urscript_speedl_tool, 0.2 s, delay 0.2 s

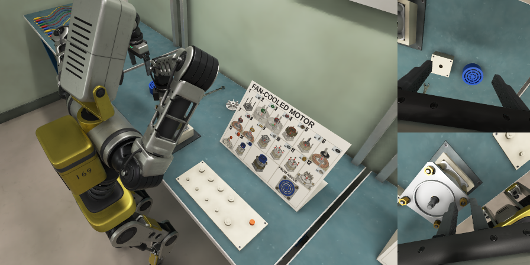R -121 674 735, 0 100 0, 15 0 -99, 24. L -261 642 1004, 2 100 0, -68 2 73, 110. Base. Camera 863, 0 73 68, 100 0 0

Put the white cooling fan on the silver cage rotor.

speedl(in_tool([0.123, 0.171, 0.032, 0.01, 0.00, -1.37]), a=5) # right
rq_move(198) # right
speedl(in_tool([-0.121, -0.193, 0.117, 0.34, -0.11, -1.33]), a=5) # left
rq_move(64) # left
set_base([0.000, 0.000, 0.00])
